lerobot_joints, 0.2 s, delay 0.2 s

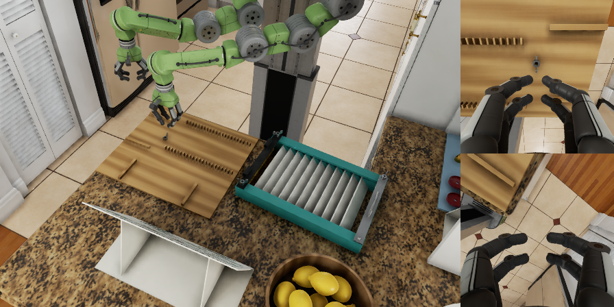R joints 50 -26 89 45 52 -137 57, 333 -504 119, 0 0 -100, 58 -82 0, 27, tips 18 -21 130, 18 22 131, -18 22 131, -18 -21 131. L joints -52 46 26 18 145 108 -74, 450 -272 77, 0 1 -100, -2 -100 -1, 14, tips 18 15 147, 18 -15 146, -18 -15 146, -18 15 147. Torso joints 847. Base. Camera 1360 385 1053, -64 -28 -72, -43 90 3
{"right_j1.pos": 50.3, "right_j2.pos": -26.4, "right_j3.pos": 89.1, "right_j4.pos": 45.2, "right_j5.pos": 51.8, "right_j6.pos": -137.3, "right_j7.pos": 56.5, "right_grip.pos": 21, "right_thumb_x.pos": 18.4, "right_thumb_y.pos": -21.2, "right_thumb_z.pos": 130.2, "right_index_x.pos": 18.4, "right_index_y.pos": 21.5, "right_index_z.pos": 131.0, "right_middle_x.pos": -18.4, "right_middle_y.pos": 21.5, "right_middle_z.pos": 130.5, "right_ring_x.pos": -18.4, "right_ring_y.pos": -21.2, "right_ring_z.pos": 131.0, "left_j1.pos": -51.8, "left_j2.pos": 45.7, "left_j3.pos": 25.6, "left_j4.pos": 17.7, "left_j5.pos": 145.3, "left_j6.pos": 108.2, "left_j7.pos": -74.1, "left_grip.pos": 11, "left_thumb_x.pos": 18.2, "left_thumb_y.pos": 14.6, "left_thumb_z.pos": 146.8, "left_index_x.pos": 18.4, "left_index_y.pos": -14.9, "left_index_z.pos": 146.3, "left_middle_x.pos": -18.4, "left_middle_y.pos": -14.9, "left_middle_z.pos": 146.4, "left_ring_x.pos": -18.4, "left_ring_y.pos": 14.8, "left_ring_z.pos": 146.6, "t1.pos": 847.5, "forward.pos": 0.0, "left.pos": 0.0, "turn_left.pos": 0.0}

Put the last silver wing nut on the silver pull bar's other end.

{"right_j1.pos": 50.4, "right_j2.pos": -26.4, "right_j3.pos": 89.1, "right_j4.pos": 45.1, "right_j5.pos": 51.8, "right_j6.pos": -137.3, "right_j7.pos": 56.5, "right_grip.pos": 21, "right_thumb_x.pos": 18.4, "right_thumb_y.pos": -20.9, "right_thumb_z.pos": 130.4, "right_index_x.pos": 18.4, "right_index_y.pos": 21.3, "right_index_z.pos": 130.9, "right_middle_x.pos": -18.4, "right_middle_y.pos": 21.3, "right_middle_z.pos": 130.4, "right_ring_x.pos": -18.4, "right_ring_y.pos": -21.5, "right_ring_z.pos": 131.1, "left_j1.pos": -51.8, "left_j2.pos": 46.5, "left_j3.pos": 22.2, "left_j4.pos": 18.3, "left_j5.pos": 146.9, "left_j6.pos": 104.8, "left_j7.pos": -72.3, "left_grip.pos": 10, "left_thumb_x.pos": 18.2, "left_thumb_y.pos": 14.7, "left_thumb_z.pos": 146.8, "left_index_x.pos": 18.4, "left_index_y.pos": -14.3, "left_index_z.pos": 146.8, "left_middle_x.pos": -18.4, "left_middle_y.pos": -14.4, "left_middle_z.pos": 146.2, "left_ring_x.pos": -18.4, "left_ring_y.pos": 14.6, "left_ring_z.pos": 146.3, "t1.pos": 847.5, "forward.pos": 0.0, "left.pos": 0.1, "turn_left.pos": 0.0}
